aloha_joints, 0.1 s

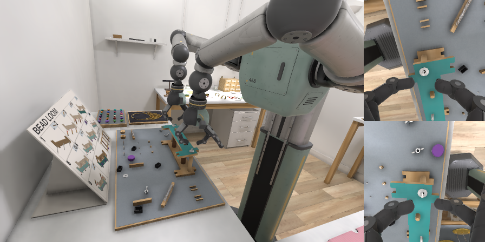R joints 114 58 -120 136 -74 2 -14, 376 -262 138, 0 1 -100, -100 2 0, 28, tips 0 -24 129, 23 96 135, 0 22 131, -23 102 129. L joints 106 8 -107 111 -71 9 -9, 411 -19 141, 0 0 -100, 93 -36 0, 28, tips 0 24 129, 23 -102 129, 0 -22 131, -23 -102 129. Torso joints 758. Camera 720 466 456, -43 -82 -37, -90 43 9
[1.844, 0.139, -1.865, 1.940, -1.236, 0.158, -0.151, 0.23, 0.000, 0.024, 0.129, 0.023, -0.102, 0.129, 0.000, -0.022, 0.131, -0.023, -0.102, 0.129, 1.993, 1.004, -2.095, 2.370, -1.295, 0.041, -0.239, 0.22, 0.000, -0.024, 0.129, 0.023, 0.096, 0.135, 0.000, 0.022, 0.131, -0.023, 0.102, 0.129, 0.758]

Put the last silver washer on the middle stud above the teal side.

[1.864, 0.140, -1.861, 1.933, -1.239, 0.183, -0.157, 0.22, 0.000, 0.024, 0.129, 0.023, -0.102, 0.130, 0.000, -0.021, 0.131, -0.023, -0.102, 0.130, 2.053, 1.013, -2.105, 2.378, -1.308, 0.090, -0.242, 0.23, 0.000, -0.024, 0.129, 0.023, 0.100, 0.131, 0.000, 0.022, 0.131, -0.023, 0.102, 0.129, 0.755]
